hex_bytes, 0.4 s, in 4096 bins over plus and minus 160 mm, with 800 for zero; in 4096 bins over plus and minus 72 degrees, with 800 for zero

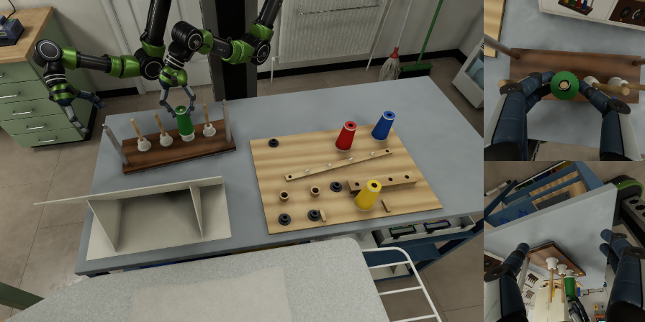R -569 718 757, 41 91 -6, 12 0 99, 110, tips 0 -65 146, 12 62 147, -12 63 147. L -228 666 714, 11 89 -45, -98 1 -22, 32, tips 0 26 145, 12 -22 146, -12 -25 146. Base. Camera 813, -3 80 60, 100 4 0

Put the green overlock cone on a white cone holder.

8008008008008008002018008008008008008008008008007988158C1800800800DC9800800800800800800800800800800800800
